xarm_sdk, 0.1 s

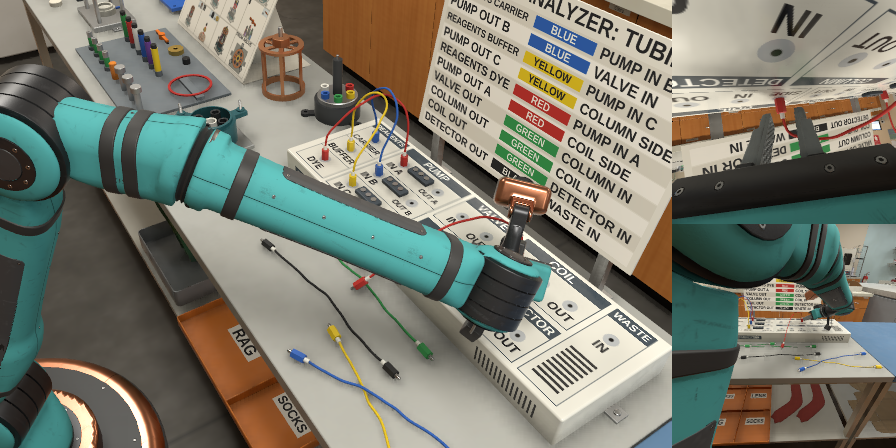R 749 -471 99, 75 39 -54, -46 89 0, 26. Camera 105 -848 769, 48 59 -65, 78 -63 0
arm.set_servo_cartesian([748.8, -471.0, 98.7, 179.7, 57.2, -152.9])
arm.set_gripper_position(198)

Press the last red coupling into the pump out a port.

arm.set_servo_cartesian([704.3, -466.8, 117.9, 179.9, 51.8, -157.6])
